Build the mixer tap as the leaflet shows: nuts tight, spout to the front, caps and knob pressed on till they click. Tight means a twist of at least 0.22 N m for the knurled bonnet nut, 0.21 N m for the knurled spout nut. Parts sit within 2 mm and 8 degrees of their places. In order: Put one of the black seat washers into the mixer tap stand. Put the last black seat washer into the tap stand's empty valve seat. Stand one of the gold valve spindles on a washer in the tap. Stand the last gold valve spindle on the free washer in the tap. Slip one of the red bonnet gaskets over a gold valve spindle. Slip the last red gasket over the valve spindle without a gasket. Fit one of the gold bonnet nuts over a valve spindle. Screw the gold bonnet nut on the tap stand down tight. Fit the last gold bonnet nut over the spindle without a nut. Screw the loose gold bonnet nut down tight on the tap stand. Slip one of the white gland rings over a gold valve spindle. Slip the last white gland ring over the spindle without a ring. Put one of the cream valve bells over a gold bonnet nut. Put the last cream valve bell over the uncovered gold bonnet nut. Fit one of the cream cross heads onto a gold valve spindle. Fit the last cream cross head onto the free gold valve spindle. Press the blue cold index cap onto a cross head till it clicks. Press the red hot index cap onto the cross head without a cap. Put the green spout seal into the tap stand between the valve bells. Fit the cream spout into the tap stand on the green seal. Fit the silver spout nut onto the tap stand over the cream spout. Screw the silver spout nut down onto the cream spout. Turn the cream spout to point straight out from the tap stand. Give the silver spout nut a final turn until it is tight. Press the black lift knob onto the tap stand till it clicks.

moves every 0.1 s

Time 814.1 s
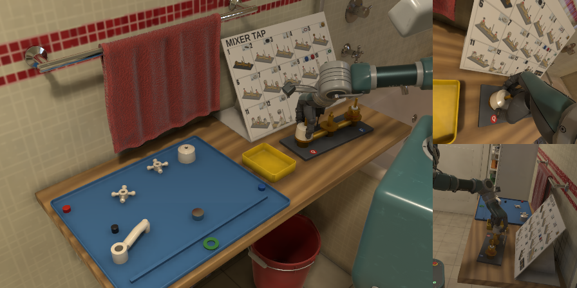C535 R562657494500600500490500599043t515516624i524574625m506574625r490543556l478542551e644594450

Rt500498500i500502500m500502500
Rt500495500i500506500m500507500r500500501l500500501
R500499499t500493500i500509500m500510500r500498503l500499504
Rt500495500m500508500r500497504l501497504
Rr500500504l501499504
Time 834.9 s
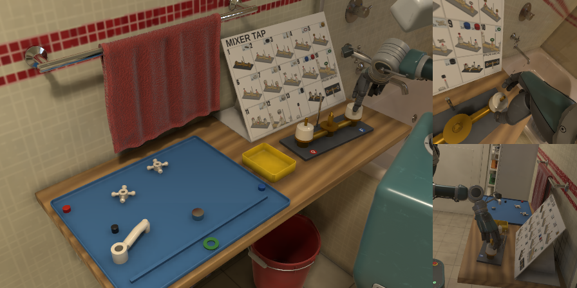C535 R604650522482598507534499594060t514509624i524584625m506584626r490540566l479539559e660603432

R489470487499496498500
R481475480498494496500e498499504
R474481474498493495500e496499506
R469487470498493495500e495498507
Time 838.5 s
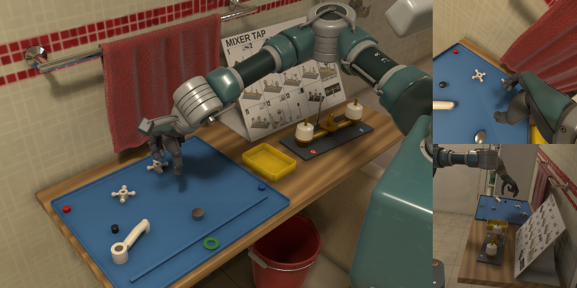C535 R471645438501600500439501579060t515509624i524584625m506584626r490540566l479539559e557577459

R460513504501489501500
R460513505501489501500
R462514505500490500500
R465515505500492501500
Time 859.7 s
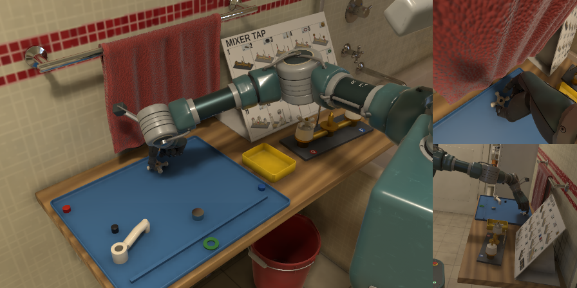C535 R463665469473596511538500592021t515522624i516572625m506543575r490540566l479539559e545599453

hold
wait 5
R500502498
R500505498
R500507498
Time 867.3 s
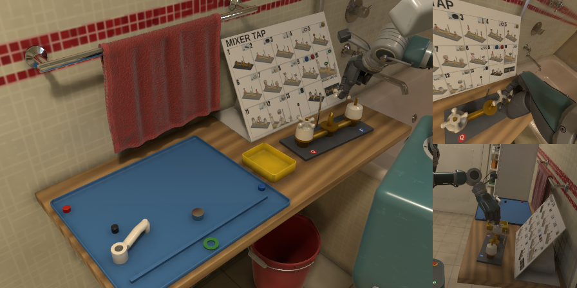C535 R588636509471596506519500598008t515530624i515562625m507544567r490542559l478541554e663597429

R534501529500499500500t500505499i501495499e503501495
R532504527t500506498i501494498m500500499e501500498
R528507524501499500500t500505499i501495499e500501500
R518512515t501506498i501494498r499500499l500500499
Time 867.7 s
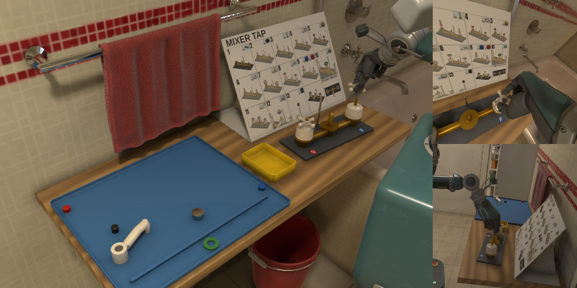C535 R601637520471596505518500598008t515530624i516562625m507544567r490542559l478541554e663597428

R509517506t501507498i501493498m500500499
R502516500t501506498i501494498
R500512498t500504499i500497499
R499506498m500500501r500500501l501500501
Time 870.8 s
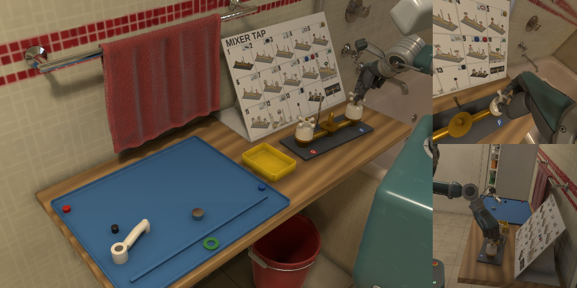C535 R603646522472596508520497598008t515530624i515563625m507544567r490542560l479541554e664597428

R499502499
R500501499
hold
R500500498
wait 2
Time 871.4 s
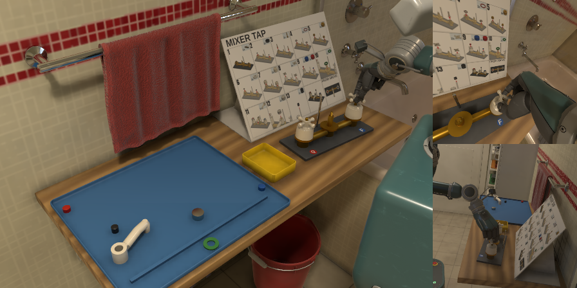C535 R603647522472596508520497598008t515530624i515563625m507544567r490542560l479541554e664597428

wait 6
R499501499
R499503499
R500504499
R500504499
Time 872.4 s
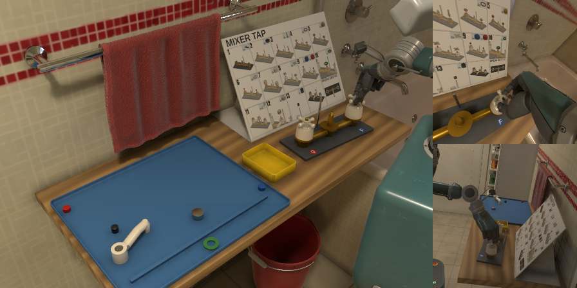C535 R603648522472596508520497598008t515530624i515563625m507544567r490542560l479541554e664597428

R500504499
R500504499e499504501
R500504499
R500504500
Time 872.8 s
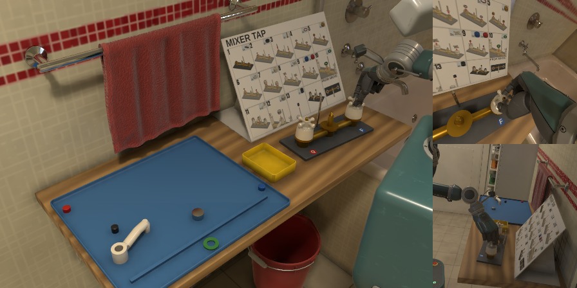C535 R603650522472596508520497598008t515530624i515563625m507544567r490542560l479541554e663598428

hold
hold
hold
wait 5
Rt500502500i500498500
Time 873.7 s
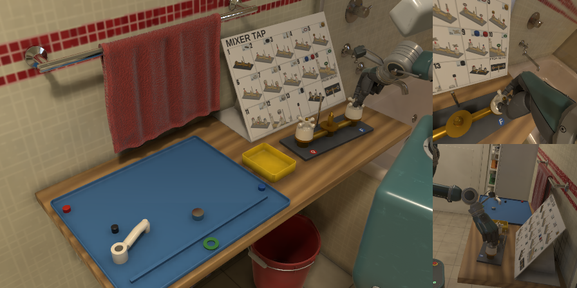C535 R603651522472596508520497598008t515530624i515562625m507544567r490542560l479541554e663598428

Rt500501500i500499500
Rt500499500i500501500
Rt500498500i500502500
Rt500498500i500502500
Rt500497500i500503500
Rt500495500i500506500m500500502r500500502l500500502
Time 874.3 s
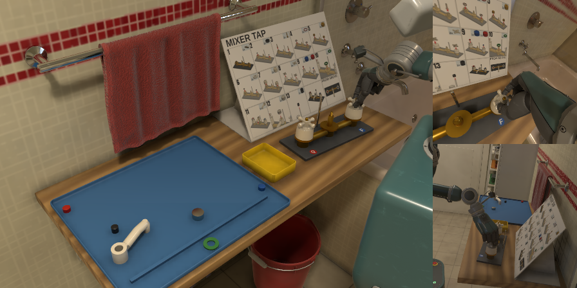C535 R603651522472596508520497598012t515528624i515565625m507544567r490542560l479541554e663598428

Rt500495500r500498503l500498503
Rm500500502r500499504
Ri499502500m500500502r500498503l500499503
Ri500501500m500499505r500500502
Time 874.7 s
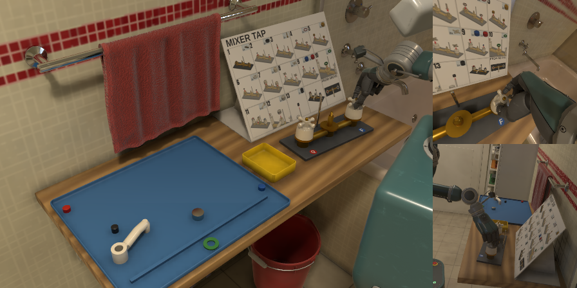C535 R603651522472596508520497598019t515523624i515571625m507544569r490540564l478539558e663598428

Ri500501500r500500502
Rl501500501
hold
Rr500500501
Rm500500501
hold
R499497499
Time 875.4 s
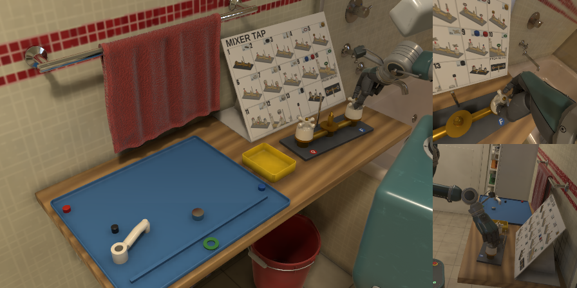C535 R603651522472596508520497598020t515523624i515572626m507543574r490540566l479539559e663598428

R499492498
R499488498
R500486498
R499486499
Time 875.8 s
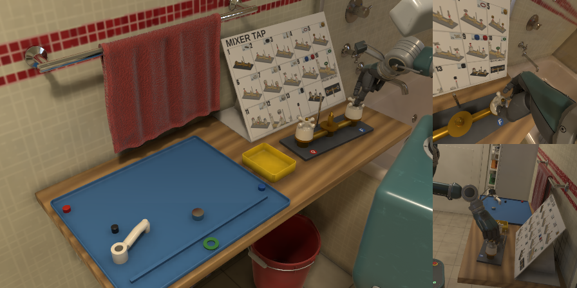C535 R603647522472596508520497598020t515523624i515572626m507543574r490540566l479539559e664597428

R499486499
R499489499
hold
R500498499
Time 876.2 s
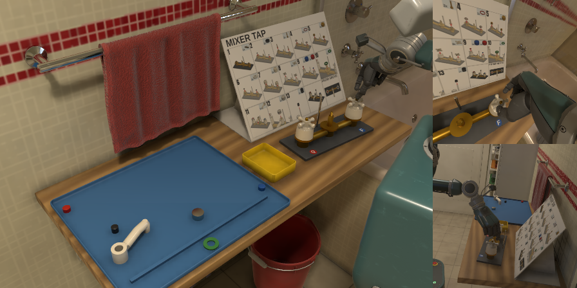C535 R603643522472596508520497598020t515523624i515572626m507543574r490540566l479539559e664597428

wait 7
Rt500499500i500501500
Rt500493501i501508501m499501508
Rt500482502i502516502m498508528
Rt500472501i505527500m497532546
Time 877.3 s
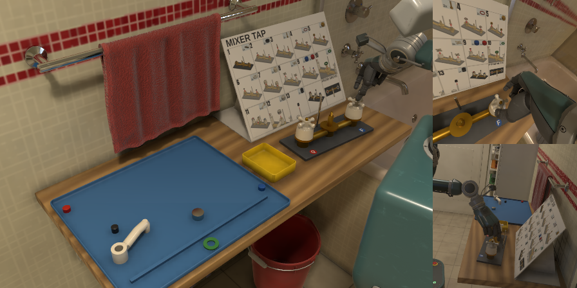C535 R603643522472596508520497598039t514511626i517584627m505546593r490540566l479539559e664597428

Rt501475498i506523498m500552541
Rt501482497i506516497m501547523
Ri504508498m503531504
Rm501517499
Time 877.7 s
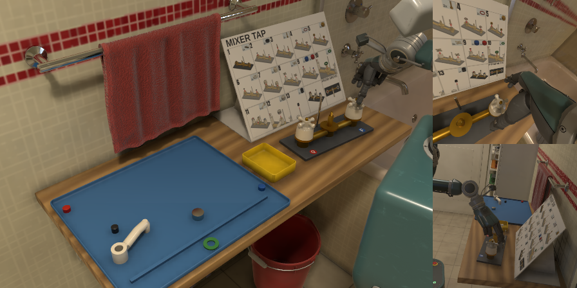C535 R603643522472596508520497598096t515489623i523605624m506599626r490540566l479539559e664597428

hold
Rt500502501i500497501m500502500
R498498497t500502501i500498501m500499500
R496495495t500505501i500499500
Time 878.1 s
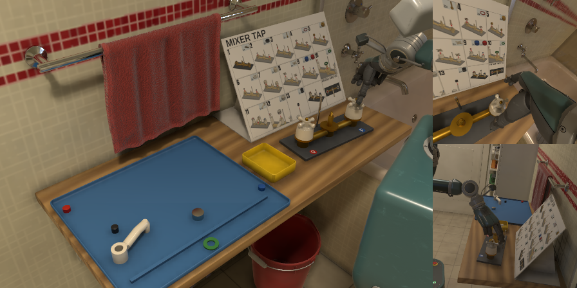C535 R603642522472596508520497598096t515490624i524604625m506604625r490540566l479539559e664597428

R493491491t500505501i500495501m500495500
R489487487t500505500i500495500m500495500e501503498
R483487481500499499500t499505500i500494499m500495500e500503499
R478488477500496498500t499505500i500497498m500495500e499501501
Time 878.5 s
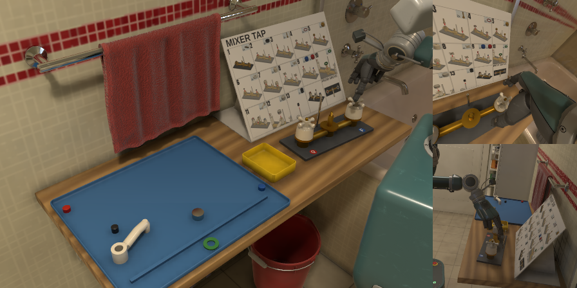C535 R598638516473596508519497598085t515497624i523594627m506599625r490540566l479539559e664598427

R475492475500493496500t500505500i500497498m500495500e499498502
R473495475499491495500t500505500i501500499m500495500e497498505
R472496475499491495500t500505500i501496500m500495500e496497507
R472498474499491496500t500505500i500495500m500495500e496497507
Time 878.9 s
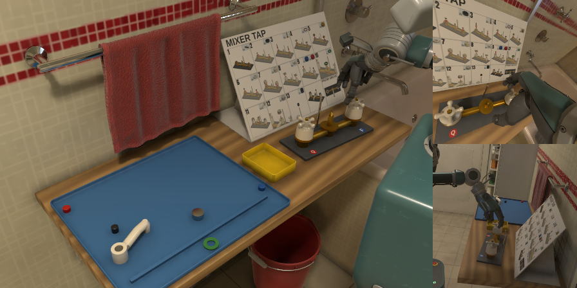C535 R587636506479598505507497600074t515503624i524591625m506592625r490540566l479539559e663596428

R473499473499490495500t500505500i500495500m500495500e496497507
R473497474499490495500t500505500i500495500m500495500e494497509
R472498474499490495500t500505500i500495500m500495500
R472499475499491496500t500504500i500495500m500495500
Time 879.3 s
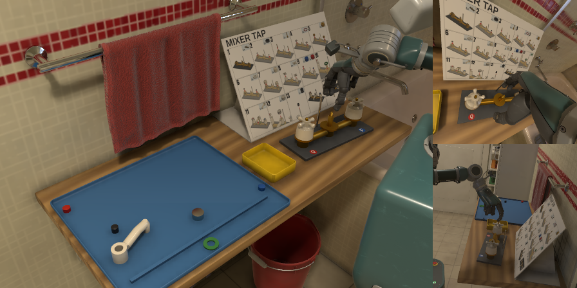C535 R576635495485599501493498600062t515509624i524584625m506586625r490540566l479539559e661595432

R473500474500490496500t500504500i500495500m500495500
R474500473500490495500t500504500i500495500m500495500
R474501473499490495500t500504500i500496500m500495500
R474502474499490496500t500504500i500496500m500495500e488499514
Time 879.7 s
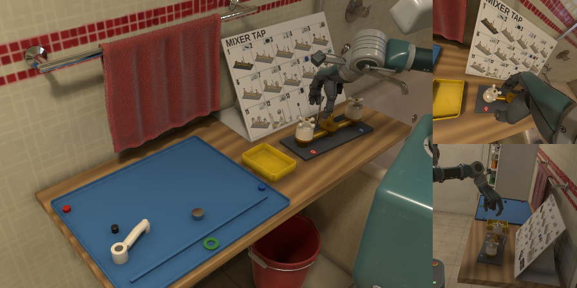C535 R566636485491600499479499598051t515513624i524579625m506580625r490540566l479539559e656593438

R475504476500489497500t500504500m500496500e489501512
R476507477501489498500t500502500m500499500
R477509477500488498500t500499500
R478511477500488499500t501500500m501500500
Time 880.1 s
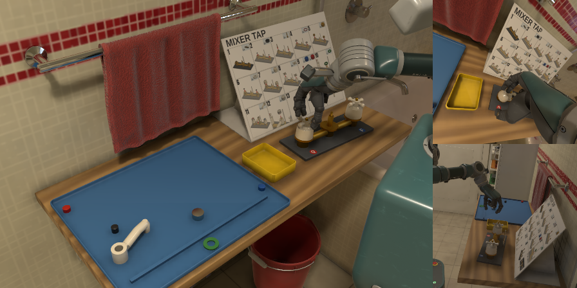C535 R556639476495600498464500593047t515515624i524577625m506578625r490540566l479539559e652592443

R479512478501487499500t500505500i500497500m500497500r500500499l500500499
R479513479501487499500t500503500m500497500r501500500l500500501
R479514479500487499500t500505500i500497500m500496500l500500501
R479513480500488499500t500504500i500498500m500498500r500500499l500501500
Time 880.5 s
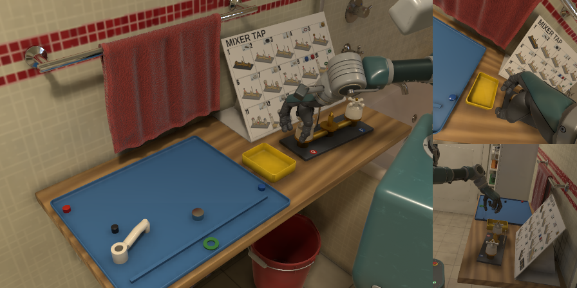C535 R548645468497600498448500585040t515519624i524574625m506574625r491540566l479539560e647591448

R479513479501488499500t499500500i500499500m500499500r499500500l500500499
R479513478501488500500t499500500
R480513477501487500500t500504499i500497499m500497499
R480512478501487499500t500503500i500497500m500497500l500500501
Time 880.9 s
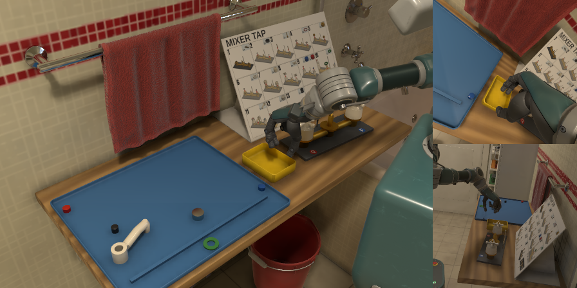C535 R539650460498600499433499575035t515522624i524571625m506572625r490540566l479539559e640590453

R480512479501487499500i500499500m500499500
R479512479500488499500t500499501
R481513480500489499500t500499500
R483516482501490499500t500505499i500498500m500498500r500500499l500500499
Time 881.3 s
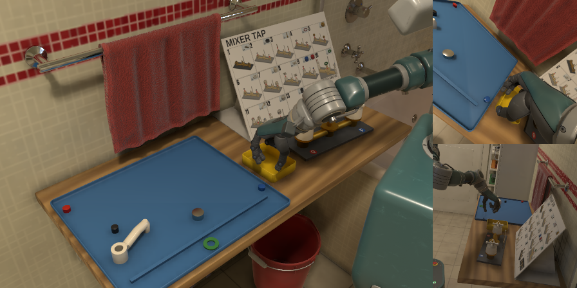C535 R531656452500600500422500562034t515522625i524571625m506572625r490540566l479539560e631591458

R487520486501493500500t500503500i500497500m500497500r501500500
R493523490t500503500i500499500m500499500
R497520494t500499500r500500501
R499514497t500501500i500499500m500499500
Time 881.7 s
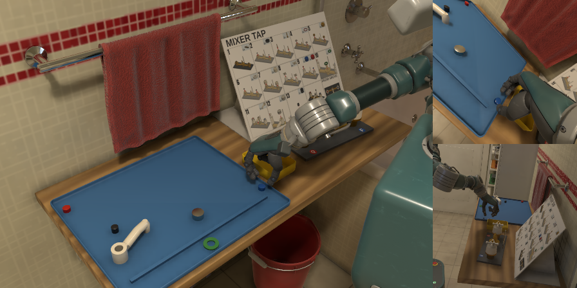C535 R528664449500600500419500559030t515525624i524570625m506571625r490540566l479539559e624593461

R499507498t500506499i500497500m500497500r500500499
Rt501510498i499495499m500495499r500500497l501500497
Rt500499500i500500501m500499500r500501500l500500501
Rt500495501i500502501r500500501
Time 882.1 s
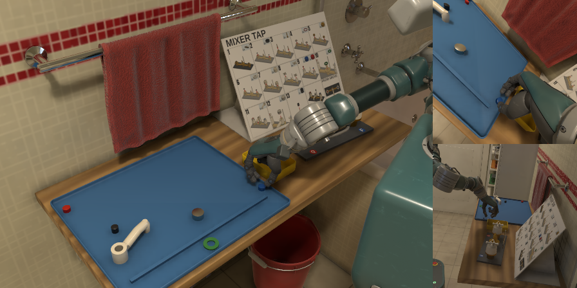C535 R528665448500600500419500559022t515530623i523567625m506567625r490540565l479539558e624594461

Rl500500502
Ri500501500
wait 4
R501500499
R502502499
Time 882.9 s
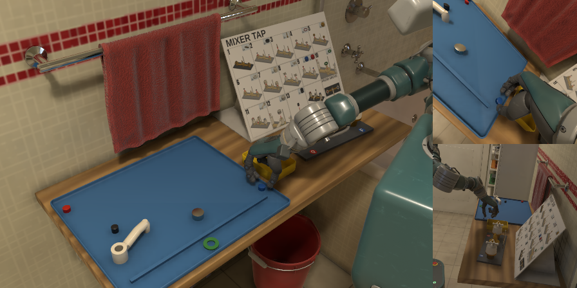C535 R528665449500600500419500559028t515525624i524569626m506568625r490540566l479539560e624594461

R502505500
R501506500
R500507500
R500507499
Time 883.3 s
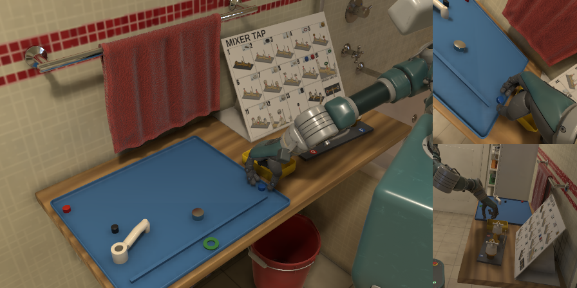C535 R529668449500600500419500559028t515525624i524569626m506568625r490540566l479539560e624594461

R500506499
R500503499
R500501499
hold
hold
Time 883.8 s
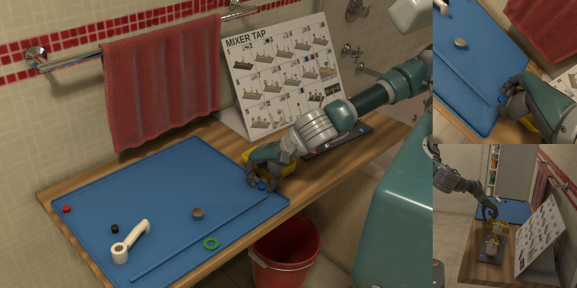C535 R529670449500600500419500559028t515525624i524569626m506568625r490540566l479539560e623595461

Rt500503500i500496500m500498501
Rt500506500i500493500m500496501
Rm500495500
Rt500505500i500493500m500494500
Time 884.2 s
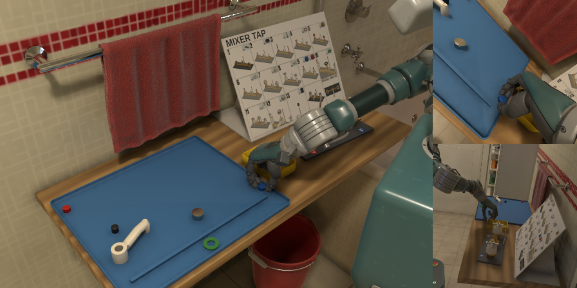C535 R529670449500600500419500559019t515530624i524563626m506564626r490540566l479539560e623595461

Rt500504500i500493500m500494500
Rt500504500i500493500m500494500
Rt500500499i500498499m500494500
R501500499
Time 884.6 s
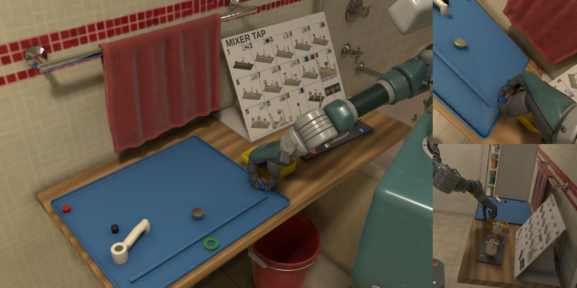C535 R529669449500600500419500559012t515531625i524558626m506558626r490540566l479539560e623595461

Rt501507498i499494498m500498498
Rt501513497i499493498m500498497r500500497l500500498
Rm500498498l501500497
Rt501511498m500497499r500500497
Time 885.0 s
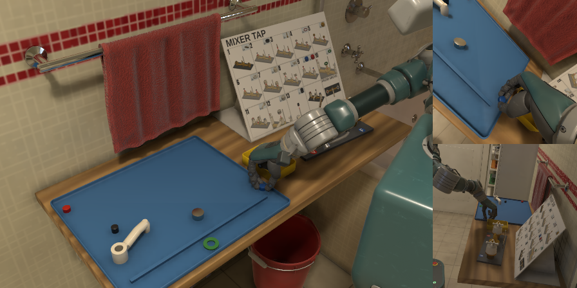C535 R529670449500600500419500559010t515533624i524557626m506558625r490540563l479539557e623595461

Rm500496499r500500497l501501497
Ri498493498m500495498r500500497
hold
Rr500500497l500500498
Rt502511497l500500498
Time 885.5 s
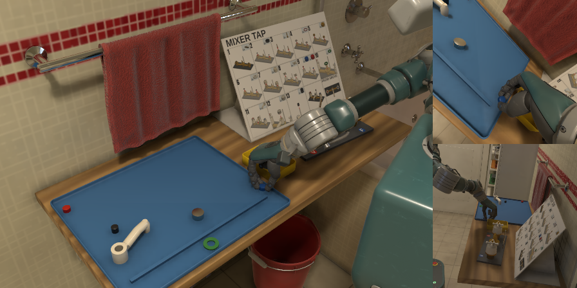C535 R529670449500600500419500559010t515532625i524557626m507558625r490540560l479540554e623595461

Rr500501497l500500498
Rl500501498
hold
Rr499501499
R500497499
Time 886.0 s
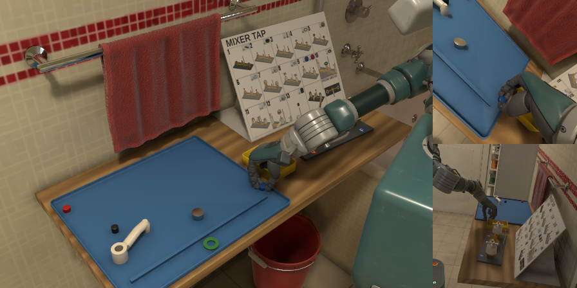C535 R529670449500600500419500559010t515532625i524557626m507558625r490541557l479541552e623595461

R500494499
R500492499r500501499l500501499
R500491498
R500492498
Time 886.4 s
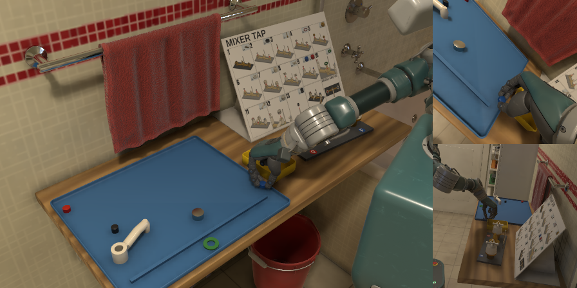C535 R529667449500600500419500559010t515532625i524557626m507558625r490542556l478542551e624594461

R500493498
R500495499
hold
hold
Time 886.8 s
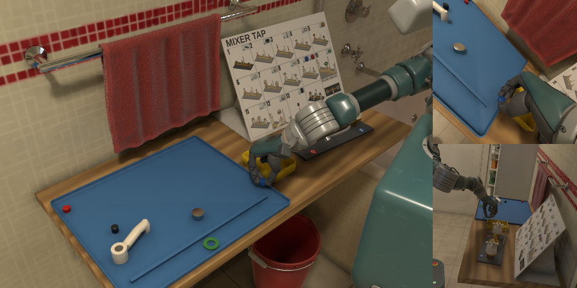C535 R529665449500600500419500559010t515532625i524557626m507558625r490542556l478542551e625594461

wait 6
R501496499
R501491499
R501483500
R503478501
